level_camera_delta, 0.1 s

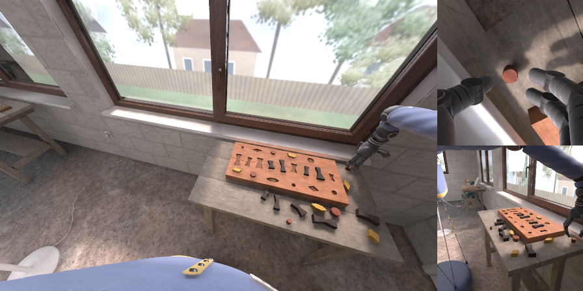R 837 731 566, 0 100 0, -79 0 -61, 45, tips 0 -35 176, 15 34 178, -15 33 178. Base. Camera 792, 0 71 71, 100 1 0

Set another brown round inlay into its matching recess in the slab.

R501504500500500500498t500503500i500497499m500498500 B500500500
